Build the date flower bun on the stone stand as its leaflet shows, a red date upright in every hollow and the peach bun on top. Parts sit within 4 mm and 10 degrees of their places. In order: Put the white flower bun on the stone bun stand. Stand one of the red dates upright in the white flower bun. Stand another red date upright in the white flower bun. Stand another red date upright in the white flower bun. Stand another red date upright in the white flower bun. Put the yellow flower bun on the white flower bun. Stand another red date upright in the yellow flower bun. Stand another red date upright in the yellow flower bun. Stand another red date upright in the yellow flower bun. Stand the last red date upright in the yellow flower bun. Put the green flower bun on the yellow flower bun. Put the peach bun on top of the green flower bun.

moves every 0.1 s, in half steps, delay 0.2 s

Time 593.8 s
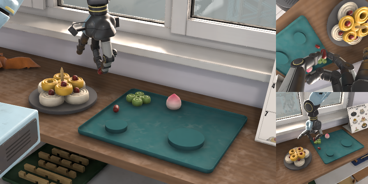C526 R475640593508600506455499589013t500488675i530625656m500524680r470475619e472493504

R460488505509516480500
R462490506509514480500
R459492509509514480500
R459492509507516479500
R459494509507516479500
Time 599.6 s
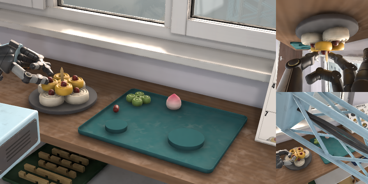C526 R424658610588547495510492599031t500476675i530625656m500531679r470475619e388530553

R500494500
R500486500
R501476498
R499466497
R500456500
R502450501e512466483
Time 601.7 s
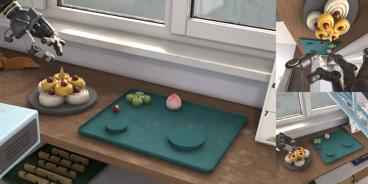C526 R433636606568570481532495595032t500476676i530625656m500531678r470475619e409506540

R505500498501506503500
R511500498502510505500
R514498496501514509500
R516496495502518511500
R520496496504522512500
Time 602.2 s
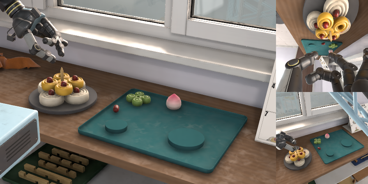C526 R434636605565573477537495593032t500476676i530625656m500531678r470475619e411506540

R521496494506522515500
R523496493506522515500
R523496493506522515500e544492490
R523498493506520513500e544492488
R526498492508520513500e539488486
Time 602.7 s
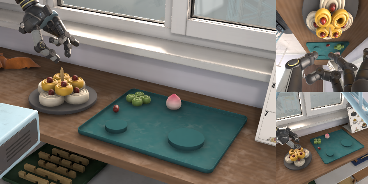C526 R440635604551581469555497583032t500476676i530625656m500531678r470475619e419505538

R522498491510522514500e536486483
R522496491510522514500
R524498491510520514500
R527496490510520514500
R527496490511520512500
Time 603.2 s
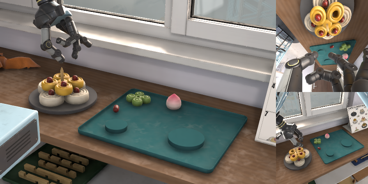C526 R445635602534588468571498571032t500476676i530625656m500531678r470475619e429502534

R529496491513520513500
R529498489514518513500
R529498489515518511500
R527498488515520511500
R527500490515520511500
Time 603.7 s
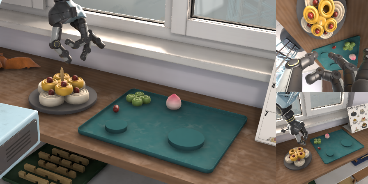C526 R452635599518595474582500557032t500476676i530625656m500531678r470475619e438497527

R529500489516518510500
R529498489516518508500
R528500486518518508500
R530502485518518508500
R530504485518518508500
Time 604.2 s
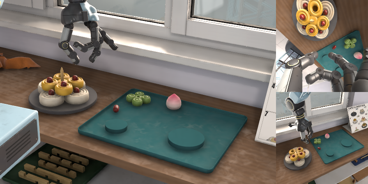C526 R460635596507599486591500541032t500476676i530625656m500531678r470475619e445492519

R530508487519516506500
R530510487519516506500
R532512486519518506500
R536514487520518505500
R536518487521516505500
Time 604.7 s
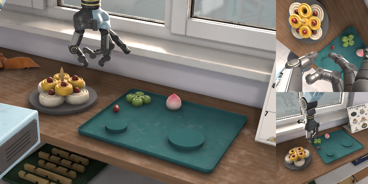C526 R468637593499600503597500526032t500476676i530625656m500531678r470475619e451487510

R534520488521514505500
R534522488522514503500
R530522487522514503500
R528522486525512502500
R527524488525510502500
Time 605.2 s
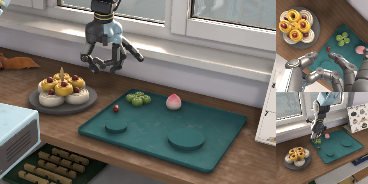C526 R477642590497597523599500512032t500476676i530625656m500531678r470475619e459486503

R524526491527506503500
R519526494527504503500
R517526493527504501500
R514526496527504501500
R512534496527502503500
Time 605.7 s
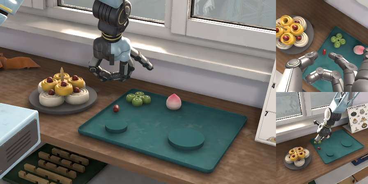C526 R483649588498590544600500504032t500476676i530625656m500531678r470475619e474490494

R510540495527502503500e599566464
R507550498521502501500
R500558500513500500500
R500558500
R503550499
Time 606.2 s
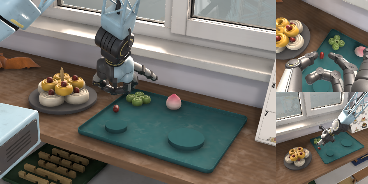C526 R486659588499579562600499502032t500476676i530625656m500531678r470475619e496503487

R499534497
R498520499
R498510499
hold
hold
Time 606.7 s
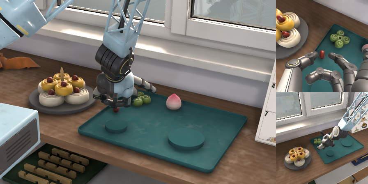C526 R486669588499578563600500502032t500476676i530625656m500531678r470475619e503514490

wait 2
R500502500
R501504498
R501508498
R500510500
R500512500
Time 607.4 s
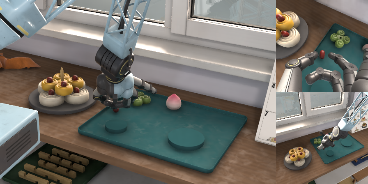C526 R486670588499578563600499502032t500476676i530625656m500531678r470475619e504515491

R500512500
R500512500
R500512500
R500510500
R500508500
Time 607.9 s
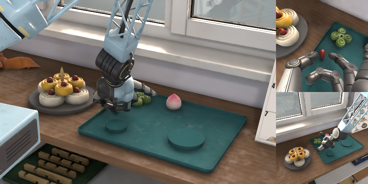C526 R486673588499578563600500502032t500476676i530625656m500531678r470475619e505517492

R500506500
R501504498
hold
hold
hold
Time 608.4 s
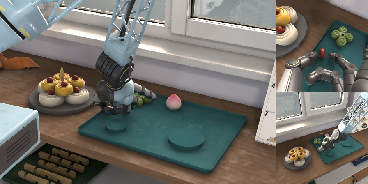C526 R486675588499578563600499502032t500476676i530625656m500531678r470475619e506519493

Rt500503501m500497501
hold
Rt500503501
Rt500504501m500497501
Rt500505500
Rt500506499m500497500
Rt500506499m500496500
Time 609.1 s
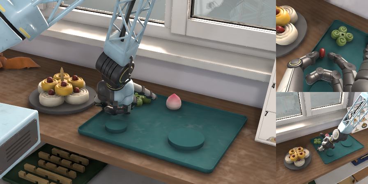C526 R486675587499578563600499502026t500479677i530625656m500528679r470475619e506519493

Rt500505499m500496499
Rm500496499
Rt500505499m500495499
Rt500506499
hold
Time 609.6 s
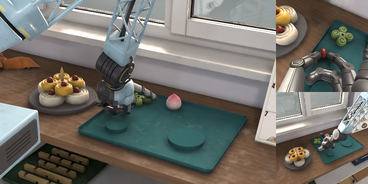C526 R486675587499578563600499502016t500485676i530625656m500524679r470475619e506519493

Rt500506499
Rt500506498
hold
hold
hold
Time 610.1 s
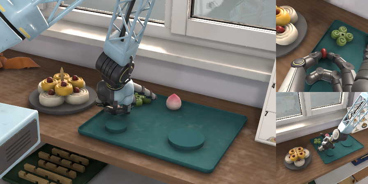C526 R486675587499578563600499502014t500488677i530625656m500525680r470475619e506519493

hold
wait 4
R500494500
R500484500
R500468500
R499454502
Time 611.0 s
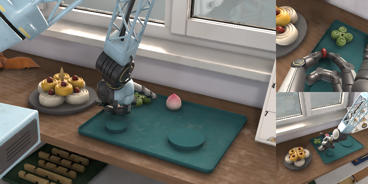C526 R486674587499578563600499502014t500488676i530625656m500525680r470475619e506519492

R499442502494500500500
R497438503485498501500
R494440504479498499500
R494448506475498500500
R493454508473496499500
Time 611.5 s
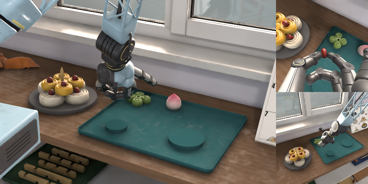C526 R486660588498582557600500503014t500488676i530625656m500525680r470475619e497506489

R494460506473496499500
R493462508473496497500
R490462509473494497500
R485462512472492497500
R483466513472492497500
